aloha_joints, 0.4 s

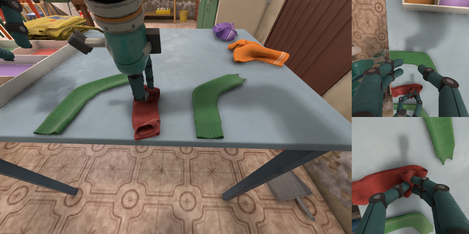R joints 102 20 -99 96 -107 66 -81, 427 71 35, 30 2 -95, 95 7 30, 2, tips 0 -10 143, 12 9 145, -12 8 145. L joints 121 75 -123 115 -74 60 50, 410 272 138, 1 0 -100, 100 -3 1, 30, tips 0 24 146, 12 -23 147, -12 -22 147. Torso joints 481. Base. Head 0 49. Camera 186 0 213, 66 0 -75, 0 -100 0
[2.119, 1.314, -2.146, 2.016, -1.287, 1.038, 0.866, 0.24, 0.000, 0.024, 0.146, 0.012, -0.023, 0.147, -0.012, -0.022, 0.147, 1.785, 0.348, -1.723, 1.668, -1.871, 1.151, -1.410, 0.01, 0.000, -0.010, 0.143, 0.012, 0.009, 0.145, -0.012, 0.008, 0.145, 0.481, 0.000, 0.000, 0.000, -0.002, 0.852]

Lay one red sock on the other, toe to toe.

[2.119, 1.314, -2.145, 2.015, -1.287, 1.038, 0.866, 0.24, 0.000, 0.024, 0.145, 0.012, -0.023, 0.147, -0.012, -0.023, 0.147, 1.773, 0.348, -1.706, 1.641, -1.801, 1.155, -1.477, 0.03, 0.000, -0.012, 0.144, 0.012, 0.011, 0.146, -0.012, 0.011, 0.146, 0.481, 0.000, 0.000, 0.000, -0.002, 0.853]
